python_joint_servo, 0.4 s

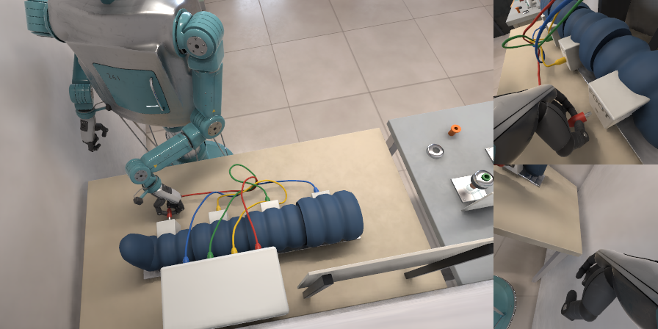R joints -42 21 -12 139 -10 -68 36, 184 -232 871, -17 3 -99, 97 -17 -17, 16, tips 17 25 106, 17 69 108, 7 44 74. L joints 14 0 -39 85 -19 -101 160, 409 120 832, 49 -14 -86, 36 -87 34, 4, tips 20 -33 106, 18 -59 108, 7 -45 63. Torso joints 429. Base. Camera 665 547 1928, -41 -16 -90, -22 97 -7
right.servo_j([-0.739, 0.363, -0.208, 2.420, -0.175, -1.181, 0.635])
right.gripper.move(0.016)
right.move_thumb(0.017, 0.025, 0.106)
right.move_index(0.017, 0.069, 0.108)
right.move_middle(0.007, 0.044, 0.074)
left.servo_j([0.251, -0.002, -0.682, 1.485, -0.328, -1.763, 2.784])
left.gripper.move(0.004)
left.move_thumb(0.020, -0.033, 0.106)
left.move_index(0.018, -0.059, 0.108)
left.move_middle(0.007, -0.045, 0.063)
torso.move(0.429)
base.move(0.000, 0.000, 0.000)

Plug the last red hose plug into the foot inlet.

right.move_thumb(0.016, 0.025, 0.106)
left.servo_j([0.265, -0.013, -0.672, 1.469, -0.330, -1.770, 2.791])
left.gripper.move(0.000)
left.move_thumb(0.019, -0.042, 0.102)
left.move_index(0.020, -0.048, 0.102)
